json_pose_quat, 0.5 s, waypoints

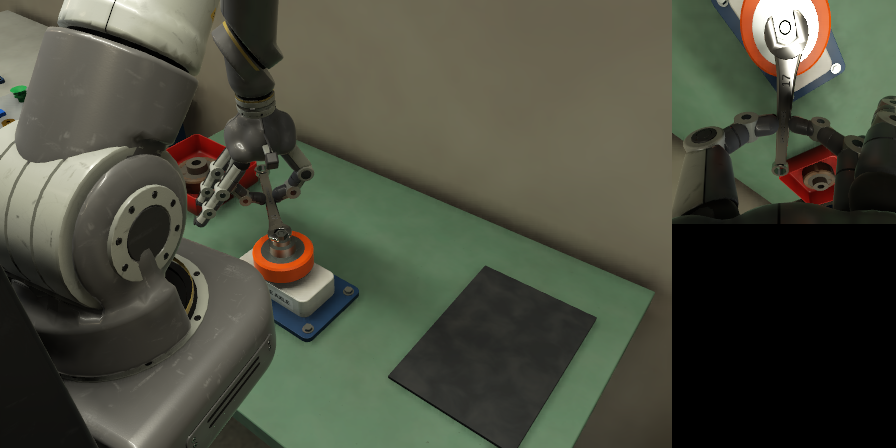R 502 170 124, 1 -1 -100, -67 74 -1, 10, tips 0 -18 158, 30 118 163, 0 15 160, -30 113 166. Base. Camera -142 -325 727, 67 38 -63, 48 -88 -2
{"arm": {"position": [0.502, 0.170, 0.124], "rotation": [0.004, -0.362, 0.932, -0.006], "gripper": 0.010, "thumb": [0.000, -0.018, 0.158], "index": [0.030, 0.118, 0.163], "middle": [0.000, 0.015, 0.160], "ring": [-0.030, 0.113, 0.166]}, "base": [0.000, 0.000, 0.000]}

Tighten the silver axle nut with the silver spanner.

{"arm": {"position": [0.517, 0.148, 0.124], "rotation": [0.003, -0.243, 0.970, -0.007], "gripper": 0.000, "thumb": [0.000, -0.016, 0.156], "index": [0.030, 0.119, 0.162], "middle": [0.000, 0.012, 0.158]}}
